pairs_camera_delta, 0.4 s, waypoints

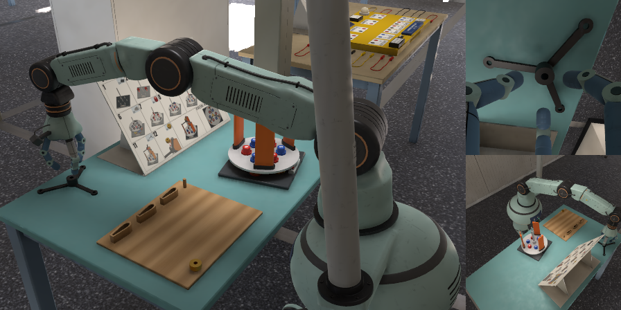R -428 24 1252, 0 86 50, -60 -40 69, 50, tips 0 -33 147, 29 16 147, -28 16 147. Base. Camera 713, 0 -86 -50

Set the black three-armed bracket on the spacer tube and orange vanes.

position x=-2 y=+38 z=+20 thumb thumb_x=+0 thumb_y=+0 thumb_z=+0 index index_x=+0 index_y=+0 index_z=+0 middle middle_x=+0 middle_y=+0 middle_z=+0
